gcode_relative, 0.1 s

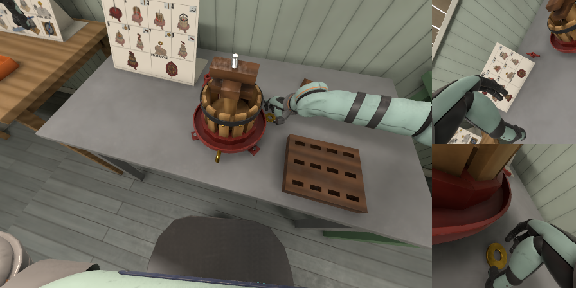R 576 -170 11, 0 0 -100, 92 40 0, 33, tips 13 8 94, 13 71 96, 5 37 62. L 442 384 366, 8 18 -98, -93 38 0, 60, tips 12 -3 105, 20 -76 106, 6 -75 106. Base. Camera 185 6 500, 46 5 -88, 7 -100 -2

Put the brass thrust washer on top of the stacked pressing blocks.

T1 G91 G1 X-0.5 Y0.3 Z-1.5 A0.0 B0.0 C0.0 S31.7
T1 M100 (thumb) -0.3 -0.6 -1.0
T1 M100 (index) 0.0 0.8 -1.2
T1 M100 (middle) 0.1 -0.4 1.1
T2 G91 G1 X0.0 Y0.0 Z0.0 A0.0 B0.0 C0.0 S60.8
